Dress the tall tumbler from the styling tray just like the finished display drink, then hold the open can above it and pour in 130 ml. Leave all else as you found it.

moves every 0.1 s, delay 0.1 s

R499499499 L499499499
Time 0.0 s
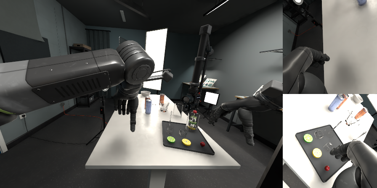C515 R579547324500600500470500595096t515488623i521606624m504606625r487607622l472604602e627531243 L491545332500600500530500405096t515512623i521394624m504394625r487393622l472396602e431519271 E481505

R499495498 L499495498e502503503
R500488497501500500500e504500505 L500488497501500500500e504504506
R500479496e506495507 L500479496e506501506
R500473497e505487507 L500472496e509497505
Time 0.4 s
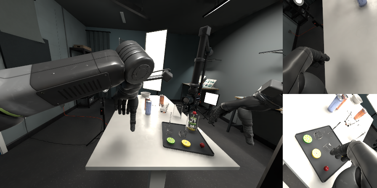C514 R579546325500600501469499595096t515488623i521606624m504606625r487607622l472604602e628533245 L490544333500600501530501405096t515512623i521394624m504394625r487393622l472396602e431522273 E481505

R500472498e503479504 L500472497e511494504
R499473499e502478503 L499474499e510492502
R498478499e502480502 L499479500e509491501
R498479500e502480501 L499481500e509491501
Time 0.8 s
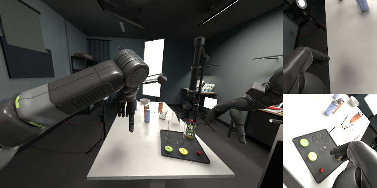C511 R577547331500600501469499595096t515488623i521606624m504606625r487607622l472604602e627537254 L488544339500600501531501405096t515512623i521394624m504394625r487393622l472396602e431531281 E481505

R499479501e502479500 L499480500e509491501
R499479501e502479501 L498480500e510493501
R498483500e503482502 L498484500e510497503
R498490501499500500500e503489503 L499492501e509503504
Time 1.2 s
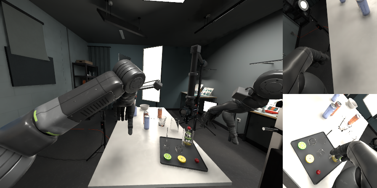C509 R575549337500600501469499595096t515488623i521606624m504606625r487607622l472604602e625538260 L486546344500600501531501405096t515512623i521394624m504394625r487393622l472396602e433538286 E481505

L499499501499500500500e508506504
hold
hold
hold
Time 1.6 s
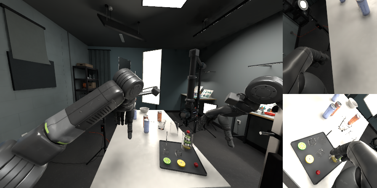C508 R574552340500600499469501595096t515488623i521606624m504606625r487607622l472604602e625539262 L485550347500600500531500405096t515512623i521394624m504394625r487393622l472396602e434543289 E481505

hold
hold
Li499500500m500508500r500502501
Li497500500m500530494r500525500l501510505
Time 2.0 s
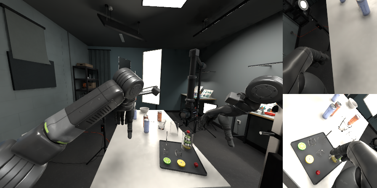C508 R574552340500600500469500595096t515488623i521606624m504606625r487607622l472604602e625539262 L485550347500600500531500405096t515512623i521394624m504394625r487393622l472396602e434543290 E481505

Li495500500m501553474r501555484l504540505
Li495500500m502550454r502559458l507562483
Lm502529458r502537446l506551456
Lr501512463l503523457
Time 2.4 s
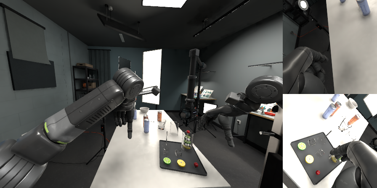C508 R574552340500600500469500595096t515488623i521606624m504606625r487607622l472604602e625539262 L485550347500600500531500405073t515512623i516395624m505453589r489456592l477451597e434543289 E481505

Ll500502475
Lm500500498r500499497l500499494
Ll501500498
L497499498t500498501i500506502l501499498
L482501490502498498500t500493502i500513502r500500499e477501496
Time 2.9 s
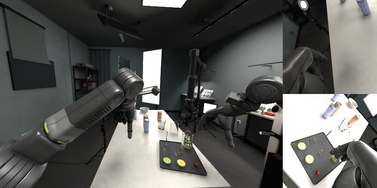C508 R574552340500600500469500595096t515488623i521606624m504606625r487607622l472604602e625539262 L485550347500600500531500405072t515512623i515395624m506456575r490460567l479462562e434543289 E481505

L462504479504495495500t500488501i500516501e449499488
L447507472504493493500t500487501i500511500l500500499e431497478
L444507470504493492500i500509500e432495471
L446506470504493492500i500505500e435490462
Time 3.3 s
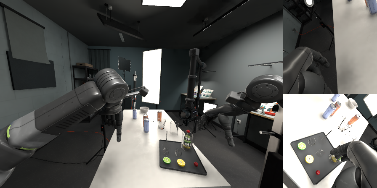C508 R574552339500600500469500595096t515488623i521606624m504606625r487607622l472604602e625538262 L473551340505600504536502407053t515501626i515411625m506456575r490460566l479461560e417543285 E481505

L448508470504494493500t500497498i500504500e439489455
L449507471503494493500t500492499i500503500e444491450
L448507470503493493500t500495500i500507499m500500499e449501450
L446508470504493493500t499500500i500501500e454512451
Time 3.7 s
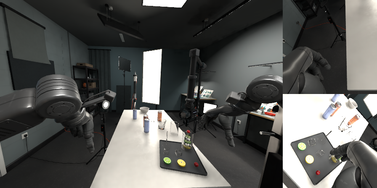C508 R574552340500600500469500595096t515488623i521606624m504606625r487607622l472604602e626539262 L452555330515598511545504411042t515493624i515417626m506456575r490460566l479461560e391539268 E481505

L446508471504493493500t500497500
L446508471504494493500t500497500
L447508471504493493500m500500501
L448508471504493493500
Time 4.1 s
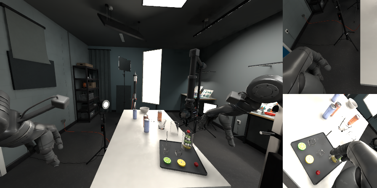C508 R574551339500600500469500595096t515488623i521606624m504606625r487607622l472604602e626539262 L431558319523595519554504416037t515489624i515418626m506456574r490460566l479461560e374547248 E481505

L447508471504493493500
L447508471504494493500
L447508471504494493500
L447508471504493493500
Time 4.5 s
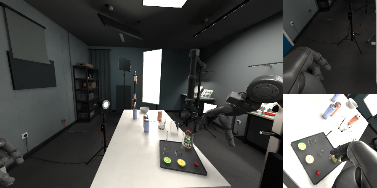C508 R575551340500600500469500595096t515488623i521606624m504606625r487607622l472604602e626539263 L411561308531591527562503421036t515488625i515418626m506456575r490460566l479461560e364557224 E481505

L448508472504493493500
L464506481502495495500
L484502492
L498500500
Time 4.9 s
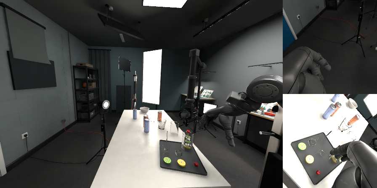C508 R575551340500600500469500595096t515488623i521606624m504606625r487607622l472604602e626539263 L391564298536586535568501427036t515488625i515418626m506456575r490460566l479461560e364563200 E481505

hold
hold
hold
hold
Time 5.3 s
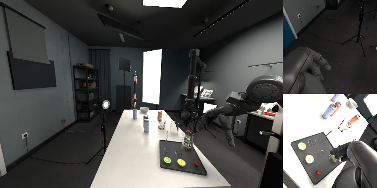C508 R575551340500600500469500595096t515488623i521606624m504606625r487607622l472604602e626539263 L391564297536587534569500427036t515488625i515418626m506456575r490460566l479461560e363563199 E481505

B501501497
B502502492
B503503484
B505504476
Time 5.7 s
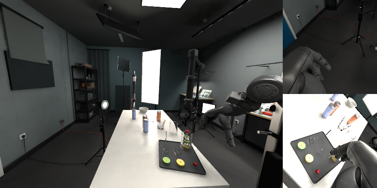C508 R575551340500600500469500595096t515488623i521606624m504606625r487607622l472604602e626539263 L391564297536587534569500427036t515488625i515418626m506456575r490460566l479461560e364563199 E481505

B507506469
B508508462
B509509456
L499500501 B511510448
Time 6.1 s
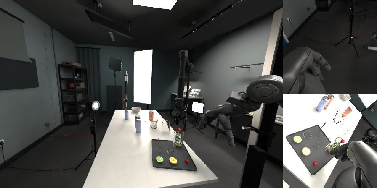C508 R575551340500600500469500595096t515488623i521606624m504606625r487607622l472604602e626539265 L391564297536587534569500427036t515488625i515418626m506456575r490460566l479461560e364563197 E481505

B512511443
B513512438
B515513433
B516514427
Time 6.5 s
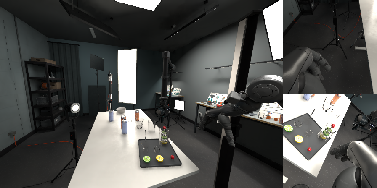C508 R575551340500600500469500595096t515488623i521606624m504606625r487607622l472604602e626539266 L391564298536587534569500427036t515488625i515418626m506456575r490460566l479461560e365563196 E481505

B517514423
B517515420
B518516417
B519516415
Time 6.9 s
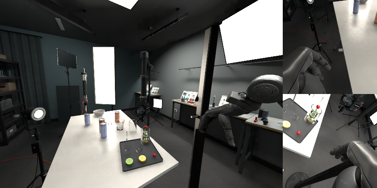C508 R575551340500600500469500595096t515488623i521606624m504606625r487607622l472604602e626539266 L391564297536587534569500427036t515488625i515418626m506456575r490460566l479461560e365563195 E481505

B520516412
B520516412
B519517413
B519517412
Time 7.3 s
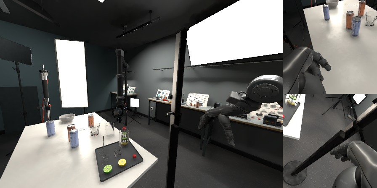C508 R575551340500600500469500595096t515488623i521606624m504606625r487607622l472604602e626539266 L391564298536587534569500427036t515488625i515418626m506456575r490460566l479461560e366563195 E481505

B519516413
B519516413
B518516416
B518515419
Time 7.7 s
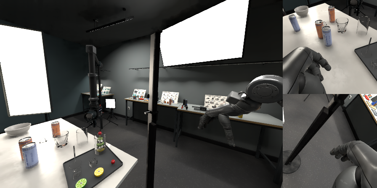C508 R575551340500600500469500595096t515488623i521606624m504606625r487607622l472604602e626539266 L391564298536587534569500427036t515488625i515418626m506456575r490460566l479461560e365563195 E481505

B517514424
B516514427
B514513433
B514512437
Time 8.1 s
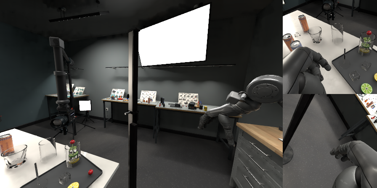C508 R575551340500600500469500595096t515488623i521606624m504606625r487607622l472604602e626539265 L391564297536587534569500427036t515488625i515418626m506456575r490460566l479461560e365563196 E481505

B512511443
B511510450
B510509455
B508507462
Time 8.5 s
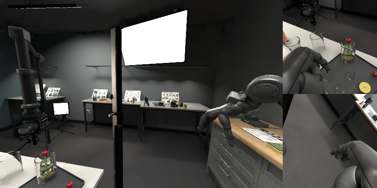C508 R575551340500600500469500595096t515488623i521606624m504606625r487607622l472604602e626539265 L391564298536587534569500427036t515488625i515418626m506456575r490460566l479461560e365563197 E481505

B506506469
B505505476
B504503484
B502501492
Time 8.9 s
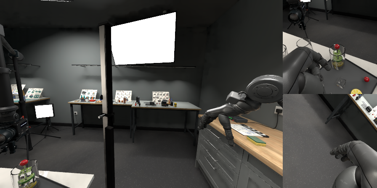C508 R575551340500600500469500595096t515488623i521606624m504606625r487607622l472604602e626539263 L391564297536587534569500427036t515488625i515418626m506456575r490460566l479461560e364563199 E481505

hold
hold
hold
hold
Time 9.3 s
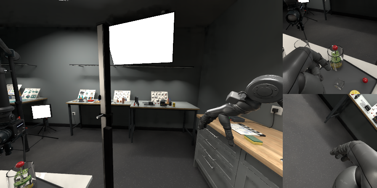C508 R575551340500600500469500595096t515488623i521606624m504606625r487607622l472604602e626539263 L391564297536587534569500427036t515488625i515418626m506456575r490460566l479461560e363563200 E481505

hold
E502501
E517509
E544523
E579542
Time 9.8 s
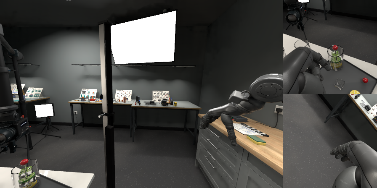C509 R578551337500600500472500596096t515488623i521606624m504606625r487607622l472604602e627538259 L393564301537587533566500425036t515488625i515418626m506456575r490460566l479461560e363562204 E483506

E611559
E634571
E642576
E637573
